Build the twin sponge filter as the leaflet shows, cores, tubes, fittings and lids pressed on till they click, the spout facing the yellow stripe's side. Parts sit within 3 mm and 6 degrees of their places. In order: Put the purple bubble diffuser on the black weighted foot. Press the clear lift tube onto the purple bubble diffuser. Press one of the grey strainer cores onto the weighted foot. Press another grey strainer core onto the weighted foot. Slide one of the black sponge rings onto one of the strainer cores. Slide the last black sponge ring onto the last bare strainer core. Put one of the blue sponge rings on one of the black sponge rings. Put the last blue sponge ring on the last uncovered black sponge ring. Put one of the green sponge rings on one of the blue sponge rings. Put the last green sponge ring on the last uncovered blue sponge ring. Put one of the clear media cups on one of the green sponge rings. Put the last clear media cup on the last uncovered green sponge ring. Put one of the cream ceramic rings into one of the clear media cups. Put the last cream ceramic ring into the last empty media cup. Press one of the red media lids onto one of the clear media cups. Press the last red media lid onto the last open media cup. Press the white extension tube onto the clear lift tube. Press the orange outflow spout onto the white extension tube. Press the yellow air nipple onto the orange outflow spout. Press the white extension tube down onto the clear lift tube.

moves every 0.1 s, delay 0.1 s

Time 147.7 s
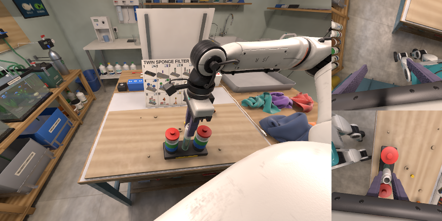C544 R523589315500600501491499600029e598521318 L407563226500600500588500547128e384520158 E471544

hold
R500500500500500500500
hold
hold
R500485500
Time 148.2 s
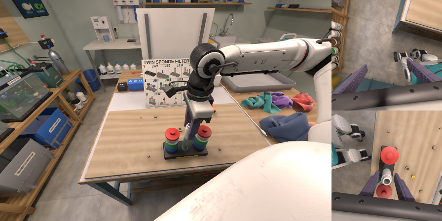C544 R523590315500600500491500600048e598522317 L407563225500600500588500547128e384519158 E471544

R500470500500500500494
R501463501500503500500
R503464504500507500500e501486495
R510478514500512500504
R518495524500516499500
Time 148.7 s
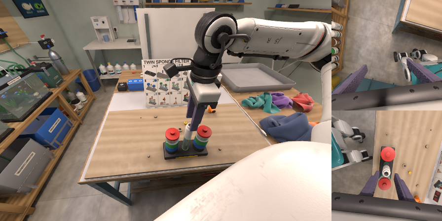C544 R523575315499600500496500600044e599517316 L407563225500600500588500547128e384519158 E471544

R521506528500518499500
R521511528500519500500
R521513527500518500500
R521514527500518500500
R520515527501518500500
